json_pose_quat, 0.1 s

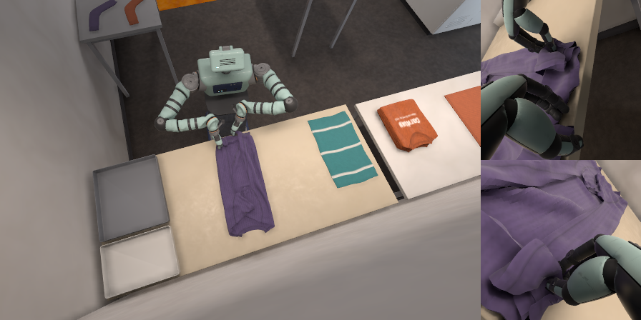R 460 -109 27, -7 -1 -100, 98 19 -7, 0, tips 15 37 103, 18 50 106, 2 48 105. L 376 10 25, -5 3 -100, -81 59 6, 31, tips 12 -18 104, 17 -61 106, 3 -62 105. Base. Camera 1085 -116 1430, -33 8 -94, 17 98 3
{"right": {"position": [0.460, -0.109, 0.027], "rotation": [0.025, -0.635, -0.772, 0.028], "gripper": 0.000, "thumb": [0.015, 0.037, 0.103], "index": [0.018, 0.050, 0.106], "middle": [0.002, 0.048, 0.105]}, "left": {"position": [0.376, 0.010, 0.025], "rotation": [0.013, 0.453, -0.891, -0.026], "gripper": 0.031, "thumb": [0.012, -0.018, 0.104], "index": [0.017, -0.061, 0.106], "middle": [0.003, -0.062, 0.105]}, "base": [0.000, 0.000, 0.000]}

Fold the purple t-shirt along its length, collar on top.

{"right": {"thumb": [0.018, 0.065, 0.086], "index": [0.016, 0.024, 0.093], "middle": [0.004, 0.035, 0.099]}, "left": {"position": [0.376, 0.017, 0.035], "rotation": [0.008, 0.472, -0.881, -0.019], "gripper": 0.039, "thumb": [0.012, -0.012, 0.104], "index": [0.018, -0.066, 0.106], "middle": [0.003, -0.067, 0.105]}}
